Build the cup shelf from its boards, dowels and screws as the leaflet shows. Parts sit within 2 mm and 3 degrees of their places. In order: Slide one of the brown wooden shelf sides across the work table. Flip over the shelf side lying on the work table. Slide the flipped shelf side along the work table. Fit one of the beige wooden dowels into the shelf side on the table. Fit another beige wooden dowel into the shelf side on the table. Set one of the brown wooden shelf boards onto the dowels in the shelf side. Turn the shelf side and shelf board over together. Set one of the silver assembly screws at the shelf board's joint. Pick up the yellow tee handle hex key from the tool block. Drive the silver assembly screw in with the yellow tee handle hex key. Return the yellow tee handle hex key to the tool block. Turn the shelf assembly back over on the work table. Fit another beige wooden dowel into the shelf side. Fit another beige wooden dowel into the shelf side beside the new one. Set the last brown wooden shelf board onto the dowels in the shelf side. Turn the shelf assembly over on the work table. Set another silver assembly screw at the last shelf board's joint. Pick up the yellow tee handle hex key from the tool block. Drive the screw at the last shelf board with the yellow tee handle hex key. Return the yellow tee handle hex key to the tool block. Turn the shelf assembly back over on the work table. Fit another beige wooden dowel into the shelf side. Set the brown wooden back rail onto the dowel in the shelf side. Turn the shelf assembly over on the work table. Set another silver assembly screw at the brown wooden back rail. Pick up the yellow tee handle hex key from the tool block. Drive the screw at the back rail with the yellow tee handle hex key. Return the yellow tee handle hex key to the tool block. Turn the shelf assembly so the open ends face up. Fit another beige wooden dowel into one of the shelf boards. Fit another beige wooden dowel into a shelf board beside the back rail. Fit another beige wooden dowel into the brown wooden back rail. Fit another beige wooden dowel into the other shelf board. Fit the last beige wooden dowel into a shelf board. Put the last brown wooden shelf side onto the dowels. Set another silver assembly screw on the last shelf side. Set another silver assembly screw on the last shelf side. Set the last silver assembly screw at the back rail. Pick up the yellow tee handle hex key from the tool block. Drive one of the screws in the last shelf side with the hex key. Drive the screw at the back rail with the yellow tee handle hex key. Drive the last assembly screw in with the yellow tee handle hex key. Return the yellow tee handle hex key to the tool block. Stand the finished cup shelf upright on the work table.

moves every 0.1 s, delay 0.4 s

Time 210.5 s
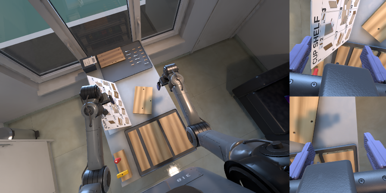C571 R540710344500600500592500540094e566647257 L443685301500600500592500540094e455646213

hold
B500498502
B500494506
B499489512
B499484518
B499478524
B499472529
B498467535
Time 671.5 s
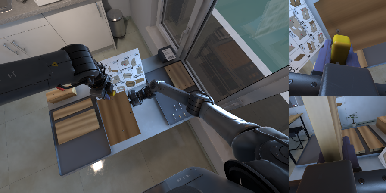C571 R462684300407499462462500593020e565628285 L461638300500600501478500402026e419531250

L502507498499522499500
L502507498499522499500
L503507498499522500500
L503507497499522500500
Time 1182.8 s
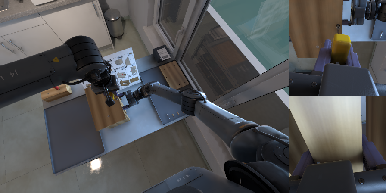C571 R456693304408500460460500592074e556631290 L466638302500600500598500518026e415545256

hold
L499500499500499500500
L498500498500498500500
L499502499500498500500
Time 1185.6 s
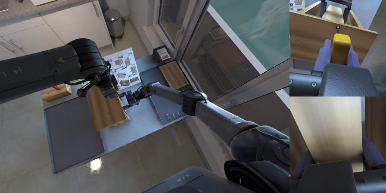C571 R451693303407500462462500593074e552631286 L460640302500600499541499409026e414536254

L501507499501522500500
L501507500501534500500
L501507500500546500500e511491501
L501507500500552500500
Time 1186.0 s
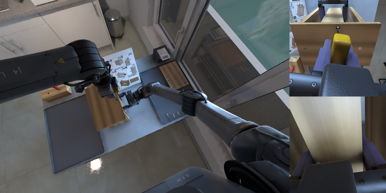C571 R451693303407500462462500593074e552631286 L460640302500600499516499401026e415534254

L501507500501553500500e505498501
L502507500501553499500
L502507500501553499500e500502502
L502507499501553500500
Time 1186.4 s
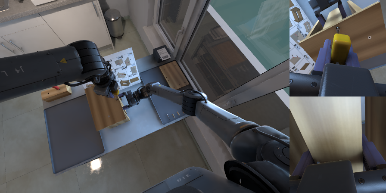C571 R451693303407500462462500593074e552631286 L460640303500600499464499407026e418531254

L502507499501553499500e500503501
L502507499500554499500e498505501
L502507499500554499500e497505502
L502507498501553499500
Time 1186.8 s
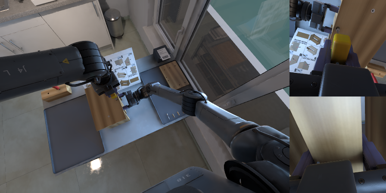C571 R451693303407500462462500593074e552631286 L460640303499600499409499458026e420529254

L501507498501553499500e499503500
L502507498500553499500e499504501
L502507498500553499500e499504502
L501507498500554500500e498505502
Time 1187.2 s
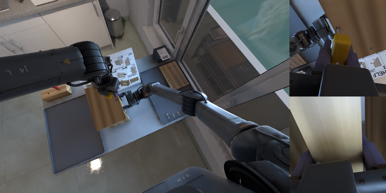C571 R451693303407500463463500593074e552631286 L461640303499600499406499533026e421529254

L501507498500554499500
L501507498500553499500e499502501
L501507497500553500500e499503501
L501507498500554500500
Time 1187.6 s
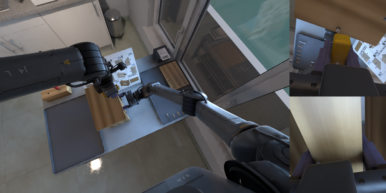C571 R451693303407500463463500593074e552631286 L461640303499600500455500590026e421528254

L500507498500550499500
L500507498500532499500
hold
hold
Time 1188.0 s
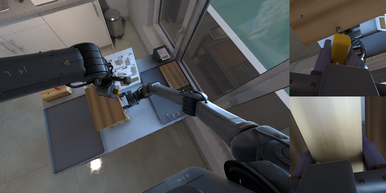C571 R451693303407500463463500593074e552631286 L461640302499600500531500595026e421528254

hold
L501503499500501500500
L501500499500500500500
L501497499500500499500
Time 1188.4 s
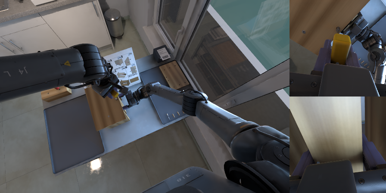C571 R451692303407500463463500593074e552631286 L461640302500600500562500579026e423525253

L500494499500496499500
L501494499500478499500
L501499500500458500500
L500500501500449500500
L499500501500447500500
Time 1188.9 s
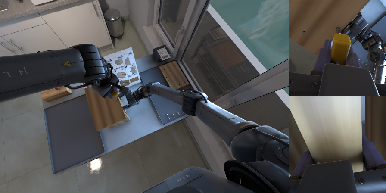C571 R456693304408500461461500592074e557631290 L466640304499600501560500580026e429525254

L499500501500447500500e492512502
L500501501500448500500
L499500501500448500500
L499500500500447500500
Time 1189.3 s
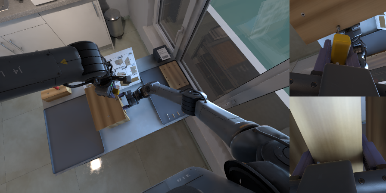C571 R456693304408500460460500592074e556631290 L466639304500600500510500600026e425529254

L499500500500447500500
L499500501500448500500e494511502
L499500501500448500500
L499501500500447500500
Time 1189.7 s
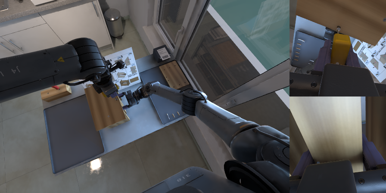C571 R456693304408500460460500592074e557631290 L466638304500600500434500575026e421535255

L499501499500447500500
L499500500500447500500e497507500
L498500500500447500500e501498500
L498500500500448500500
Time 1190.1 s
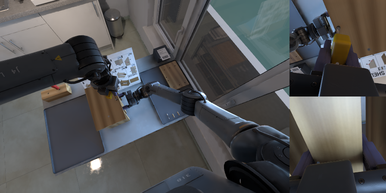C571 R451693303408500461461500592074e551630287 L461638303500600500400500506026e412540255

L499500499500448500500e500499500
L500500499499447500500e501498500
L500499499500447500500e501498500
L500500498500447500500e499500499
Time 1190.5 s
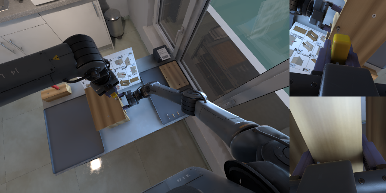C571 R456693304408500460460500592074e556631290 L465639305500600500429500429026e416544256

L500500498500447500500e499502499
L500500498500447500500e500499500
L500500499500447500500e499501500
L500500499500448500500e500498500
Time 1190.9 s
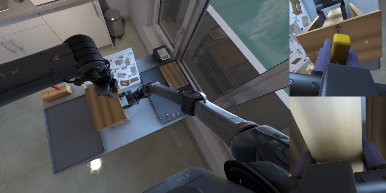C571 R456693304408500460460500592074e556631290 L465639304500600500502500400026e416544256

Re501501500 L501501499500448499500e500500500
L501499500500451500500
L501500499500469500500
L500499500500490500500
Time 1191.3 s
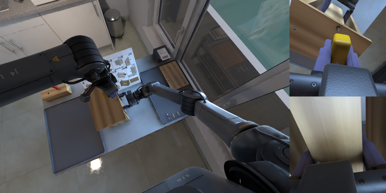C571 R451693303408500461461500592074e551631287 L460639302500600500574500432026e409544255

hold
L500501500500500500500
hold
L499500499
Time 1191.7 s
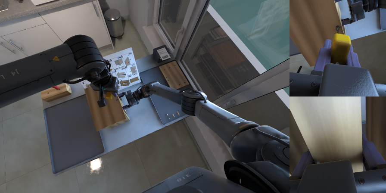C571 R456693304408500460460500592074e556631290 L466639303500600501600500494026e415546256

hold
L498500500
L498501500
L499503500
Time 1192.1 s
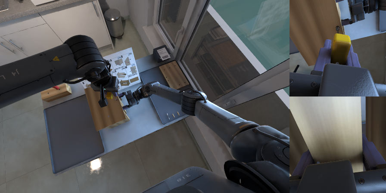C571 R456693304408500460460500592074e556631290 L466639303500600500600500495026e415546256

L500503500
L500503500
L500504499
L500505499
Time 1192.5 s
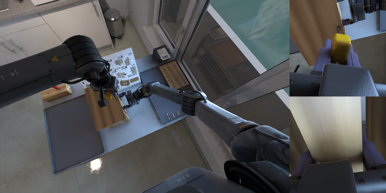C571 R456693304408500460460500592074e556631290 L465639303500600500600500495026e414546256

hold
hold
L500502499
L500500499
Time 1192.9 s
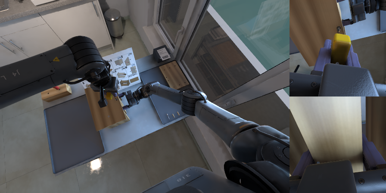C571 R451693303408500461461500592074e551630287 L460639302500600500600500493026e409546255

L501499500
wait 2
L501500500
L501501500
L501502500
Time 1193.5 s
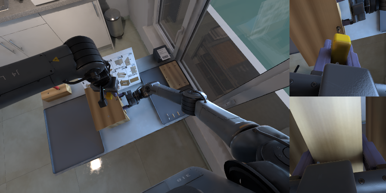C571 R451693303408500461461500592074e551630287 L460639302500600500600500493026e409546255

L500503500
L500503499
hold
hold
L500504500
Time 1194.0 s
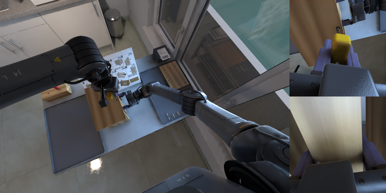C571 R451693303408500461461500592074e551630287 L460640302500600500600500493026e409546255

L500506500500504500500
L500506500500523500500e502496500
L499506500500543499500
L499506500500553499500e505490500
L500506500501553500500
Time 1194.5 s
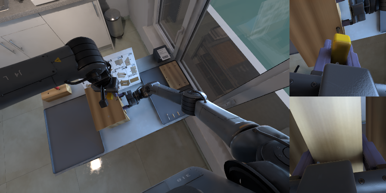C571 R451693303408500461461500592074e551630287 L460640302500600500600500493026e409547255

L500506500501541500500
L500506500501528500500
L500506500501522500500
L500506500501521500500
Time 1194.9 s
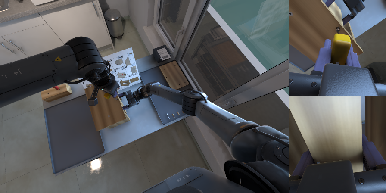C571 R451693303407500462462500593074e552631286 L460640302501600499583499445026e411543255

L500506500501521500500e503495500
L500506500501521500500
L501506500501521500500
L501506500501521500500
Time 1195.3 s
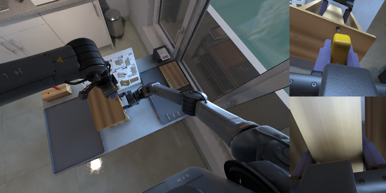C571 R451693303407500463463500593074e552631286 L460640302500600499550499414026e412540255

L501506500501521500500
L501506500501521500500
L501506500501521499500
L501506500501523499500
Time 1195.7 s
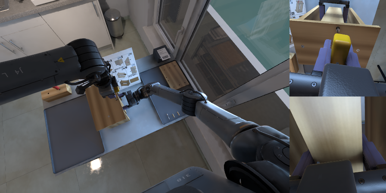C571 R451693303407500463463500593074e552631286 L460641302500600499525499403026e413538255

L501506500501535499500e506492499
L501506500501547499500
L502506500501540500500
L502506499501528500500
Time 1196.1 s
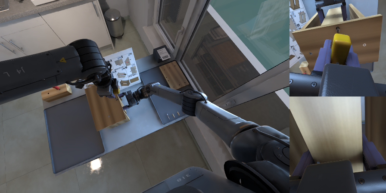C571 R451693303407500463463500593074e552631286 L460641303500600499498499400026e415536255

L501506499501522499500
L501506500501521499500
L501506500501521499500
L502506500501523500500e507496501
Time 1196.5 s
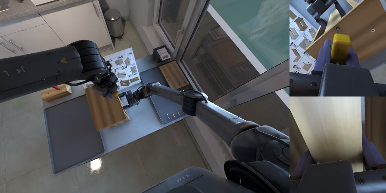C571 R451693303407500463463500593074e552631286 L460640303499600499448499415026e418532254

L502506500501536500500e504499502
L502506500500550499500
L502506499500555499500e499502501
L502506499501556499500e499504501
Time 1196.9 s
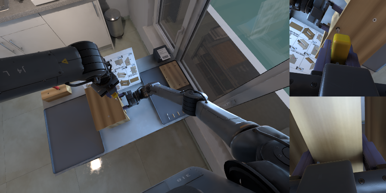C571 R451693303407500463463500593074e552631286 L460640303500600499426499433026e419530254

L502506499501557499500e499503501
L502507498500557499500e498504501
L502507498500557499500e499503501
L502507497500557499500e499502501
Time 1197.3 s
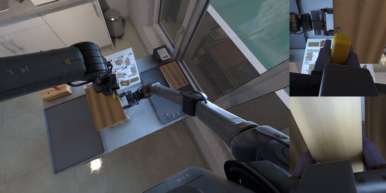C571 R451693303407500463463500593074e552631286 L460641303499600499401499490026e421529254

L502507498500556499500e500501501
L501507498500556499500e498504501
L501507498500557499500e499504501
L501506498500557499500e498503501
